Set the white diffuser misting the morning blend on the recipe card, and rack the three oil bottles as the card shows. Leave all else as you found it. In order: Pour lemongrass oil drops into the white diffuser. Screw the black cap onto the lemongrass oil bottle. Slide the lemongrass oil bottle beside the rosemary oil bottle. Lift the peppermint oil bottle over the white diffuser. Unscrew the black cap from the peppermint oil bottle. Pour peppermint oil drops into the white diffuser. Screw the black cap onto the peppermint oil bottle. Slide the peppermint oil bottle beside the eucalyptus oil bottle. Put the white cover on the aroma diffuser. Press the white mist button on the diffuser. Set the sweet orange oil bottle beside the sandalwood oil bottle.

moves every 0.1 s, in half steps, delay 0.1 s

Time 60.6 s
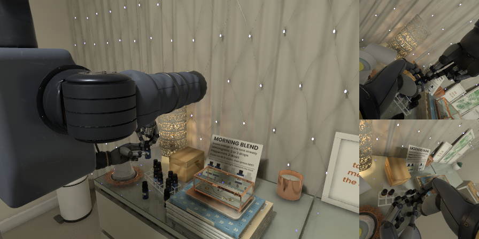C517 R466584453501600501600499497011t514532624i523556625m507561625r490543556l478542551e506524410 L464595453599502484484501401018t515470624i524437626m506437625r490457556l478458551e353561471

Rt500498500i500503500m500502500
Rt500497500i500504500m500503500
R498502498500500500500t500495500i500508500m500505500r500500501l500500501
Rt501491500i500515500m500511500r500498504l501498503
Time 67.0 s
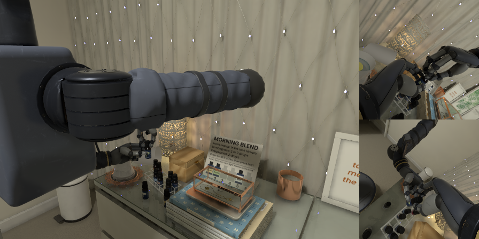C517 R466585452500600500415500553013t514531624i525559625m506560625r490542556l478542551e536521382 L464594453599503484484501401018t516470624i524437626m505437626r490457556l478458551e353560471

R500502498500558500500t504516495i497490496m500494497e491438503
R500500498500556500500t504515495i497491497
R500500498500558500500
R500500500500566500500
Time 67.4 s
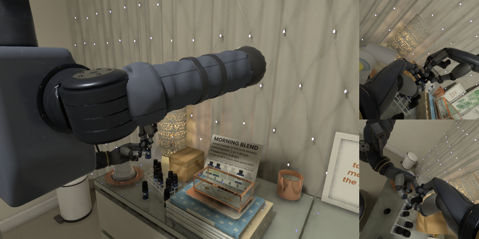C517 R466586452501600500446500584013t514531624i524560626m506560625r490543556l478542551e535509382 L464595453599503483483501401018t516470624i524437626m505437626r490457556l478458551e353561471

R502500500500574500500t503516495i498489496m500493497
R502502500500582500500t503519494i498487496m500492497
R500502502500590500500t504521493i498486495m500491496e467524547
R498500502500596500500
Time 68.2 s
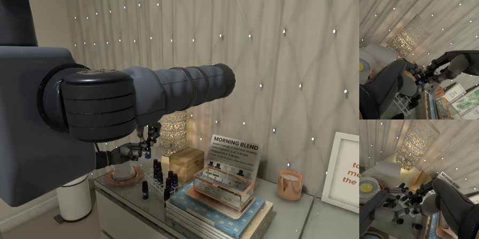C517 R466586452500600501567499574013t514531624i525559626m506560625r490543556l478542551e523519398 L464595453599503484484501401018t516470624i524437626m505437626r490457556l478458551e353561471

R500502498498596500500t504519493i497488495e428482550
R498500500498566498500t502509497i499495498m500496498e449468533
R498498500500528498500t500499500i500501500m500501500
Rt500498500i500502500m500502500
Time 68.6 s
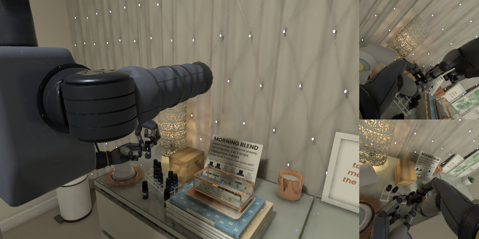C517 R466586452501600500597499526014t514531624i525559625m506560625r490543556l478542551e510518408 L464595453599503484484501401018t516470624i524437625m505437626r490457556l478458551e353561471

Rt500497500i500503500m500503500
Rt500497500i500504500m500504500
Rt500491500i500512500m500509500r500499502l500499502
Rt501493500m500509500r500498506l500499503
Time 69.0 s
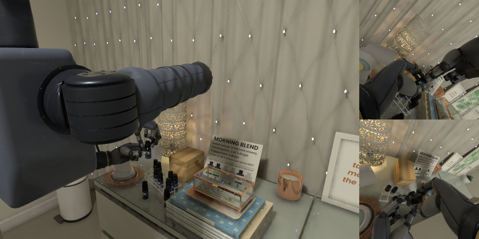C517 R466586452500600501597499525022t514527624i525564626m506564625r490543556l478542551e509518408 L464594453599503484484501401018t516470624i524437625m505437626r490457556l478458551e353561471

Ri499507499r500499505l501497504 Lt502475491i497514495m500511495
Rt501499500r500499503l501499505
R502500498500498500500i499500500r500500502
R500500500500468500500r500500502l500500503
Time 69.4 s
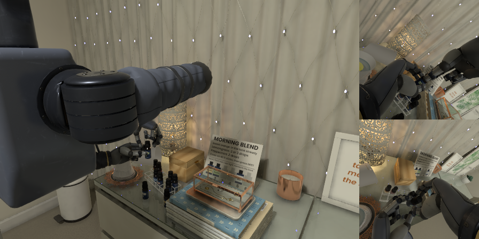C517 R466586452500600501597499525036t515521624i524573625m506572625r490541561l479539556e509518408 L464594453599503484484501401018t515470624i524437625m506437625r490457556l478458551e353561471

R500498502500426500500r500500502e542468471
R500496500500404500500r500500502l500500502
R500498498500396500500r500500502e567468445
R500500498500394500500r500500502
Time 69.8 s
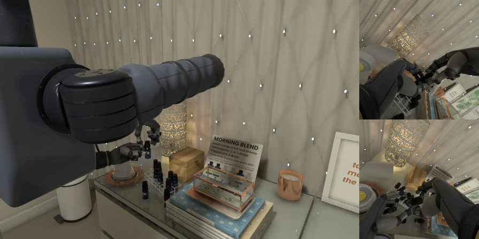C517 R466586452501600500569499573036t515521624i523573625m506572625r490541564l478539559e516513403 L464594453599503484484501401018t515470624i523437625m506437625r490457556l478458551e353561471

R498500498500396502500e567478431
R498500500500396502500r500499501
R498498500500396500500e541470442
R500498498500412500500
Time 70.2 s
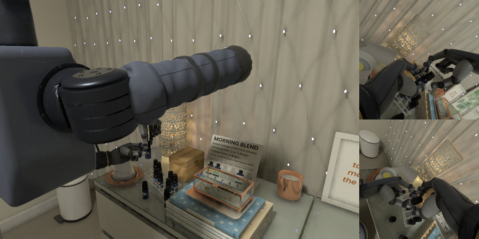C517 R466586452501600500496500600036t515521624i523573625m506572625r490540566l478539559e530508389 L464595453599503484484501401018t515470624i523437625m506437625r490457556l478458551e353561471

R500498500500436502500
R500498502500452502500e493460495
R500500500500456502500e481448505
R500500500500456502500t500504500i500495500m500496500
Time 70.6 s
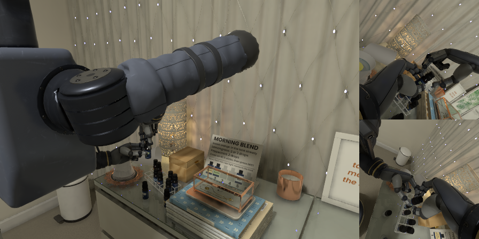C517 R466586452501600500451501587036t515521624i523573625m506572625r490540566l478539559e531500384 L464594453599503484484501401018t515470624i523437625m506437625r490457556l478458551e353561471

R502500502502458500500e504510499
R502500502502458500500t500504500i500495500e528562489
R502502498500458500500t500503500i500495500m500496500e535586484
R502502498500458500500t500503500i500495500e526590489
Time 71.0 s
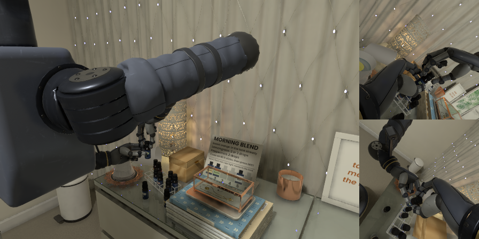C517 R466586452500600501426500567028t515525624i523567625m506569625r490540566l478539559e532501384 L464595453599503484484501401018t515470624i523437625m506437625r490457556l478458551e353561471

R500500500500462500500t500503500i500495500m500496500e515578495
R498500500500476500500t500504500i500495500m500496500
Ri500495500m500496501
Rt500504501i500494500m500496501
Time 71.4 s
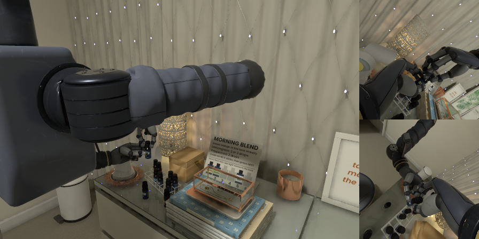C517 R466586452500600501413500549019t515529624i524562626m506564625r490540566l478539559e536516382 L464595453599503484484501401018t515470624i523437625m506437625r490457556l478458551e353561471

Rt500499500i500499499m500495500
Rt500501499i500497499m500499499
Rt500511497i499494498m500496498r500500499l501500499
Rt501518495i498491498m500494497r500500497l501500497
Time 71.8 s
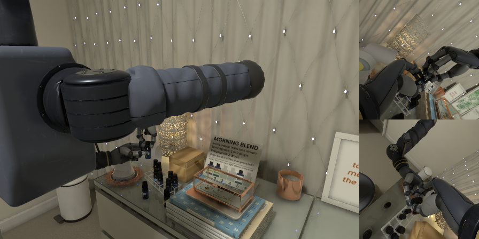C517 R466586452500600501413500549017t515528624i524560625m506561625r490540566l478539559e536516382 L464595453599503484484501401018t515470624i523437625m506437625r490457556l478458551e353561471

Ri498491497m499493497
Rt502516495m499492497r500500497
Ri498490497r500500497l501500498
Rl501501498
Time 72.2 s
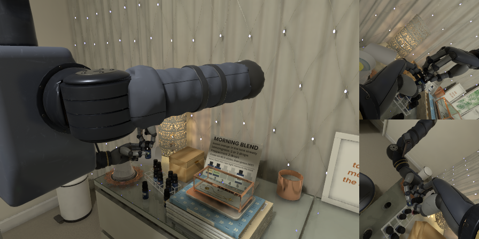C517 R466586452500600501413500549014t515531624i524559626m506561625r490540562l479539557e536516382 L464595453599503484484501401018t515470624i523437625m506437625r490457556l478458551e353561471

Rr500500497l500500498
Rr500501497l500500498 Lt501481494i499510496m500508496
Lt500494498i500504499m500503499
Rr500501498l500501498 Lt500501500i500499500m500499500
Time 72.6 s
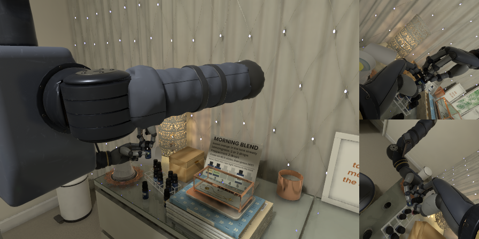C517 R466586452500600501413500549014t515531624i524559626m506561625r490540559l479540554e536516382 L464595453599503484484501401018t515470624i524437625m506437625r490457556l478458551e353561471

Lt500502500i500498500m500498500
Lt500503500i499497500m500497500
Rr500501499l500501498 Lt500504500i500496500m500496500
Lt500505500i500494500m500495500r500501502l500502504
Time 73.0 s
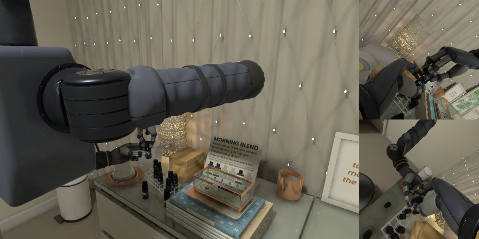C517 R466586452500600501413500549014t515531624i524559626m506560625r490541558l478541552e536516382 L464594453599503484484501401024t515473624i523434626m506434626r490457556l478458551e353561471

Li500496500r500502506l500501503
Rm500493497r499501499 Lr500501504l501502506
hold
Lr500500502l500500503
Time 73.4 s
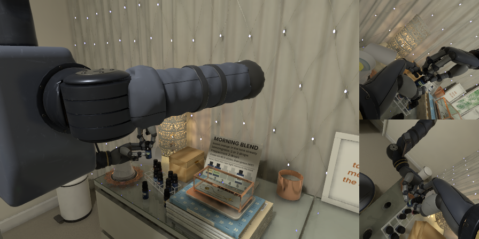C517 R466586452500600501413500549014t515531624i524559626m506560625r490542556l478541551e536516382 L464594453599503484484501401033t515477624i523429626m506429626r490459561l479460556e353561471

L504500499l500500502
L509500497t500495500i500505500m500505500r500501505l500500502
Lm500506500
Lt500495500i500506500
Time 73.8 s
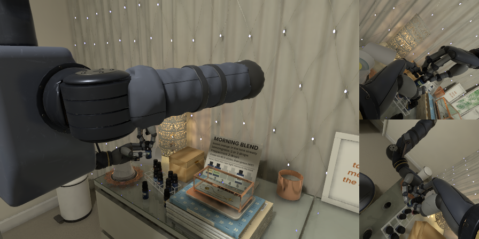C517 R466586452500600501413500549014t515531624i524559626m506560625r490542556l478542551e536516382 L465594452599503484484501401029t515475624i523431626m506432626r490459564l478461559e354561471

Lt500496500i500506500m500506500
Lt500496500i500506500m500506500
Lt500495499i500503499m500503499
Lt501483495i499508497m500507496r500500498l501500498
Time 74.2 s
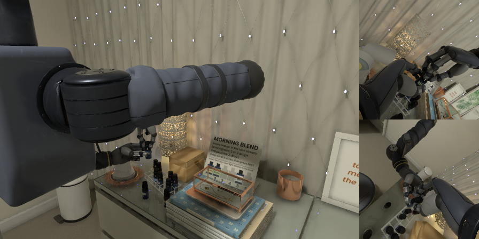C517 R466586452500600501413500549014t516531624i524559626m506560625r490542556l478542551e536516382 L465595453599503484484501401021t515473625i524436626m506437627r490460566l478461559e354561471

Lt503472489i498513495m500512493r500500497
Lt503470488i498515495m500514493l501500497
Lt503470488i498516494m499516493r500500497
Rt500515495i498490496r500501500 Lr500500497l500500498
